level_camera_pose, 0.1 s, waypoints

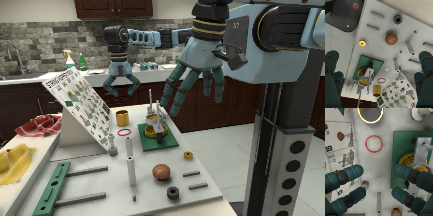R -161 198 710, 0 100 1, 98 0 22, 36, tips 18 -27 112, 19 25 113, -19 26 113, -19 -26 113. L 63 127 403, -15 97 22, -83 0 -56, 112, tips 18 66 131, 19 -66 131, -19 -66 131, -19 66 131. Base. Camera 377, -1 34 94, 100 4 0
R460549427500600501598500522036t500500500i500500500m500500500r500500500 L516532351485597522417500444112t500500500i500500500m500500500r500500500 B500500500

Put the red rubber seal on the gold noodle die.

R460566427500600500599500514040t500498501i500503500m500503500r500498499 Li500501500m500501500r500499500 B501500500
